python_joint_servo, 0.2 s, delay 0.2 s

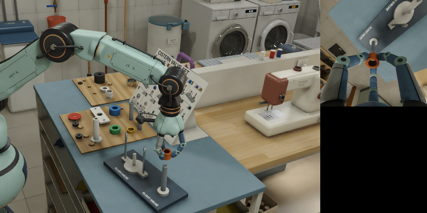R joints 38 39 64 4 72 -69, 484 -378 186, 0 0 -100, 86 50 0, 25, tips 0 -22 146, 16 9 145, -18 10 146. Torso joints 300. Base. Camera -13 -1249 902, 41 77 -48, 90 -44 6
arm.servo_j([0.665, 0.687, 1.121, 0.066, 1.254, -1.212])
arm.gripper.move(0.025)
arm.move_thumb(0.000, -0.022, 0.146)
arm.move_index(0.016, 0.009, 0.145)
arm.move_middle(-0.018, 0.010, 0.146)
torso.move(0.300)
base.move(0.000, 0.000, 0.000)

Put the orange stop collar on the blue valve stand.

arm.servo_j([0.661, 0.695, 1.134, 0.066, 1.232, -1.209])
arm.gripper.move(0.010)
arm.move_thumb(-0.001, -0.007, 0.139)
arm.move_index(0.001, 0.000, 0.137)
arm.move_middle(-0.002, -0.002, 0.137)
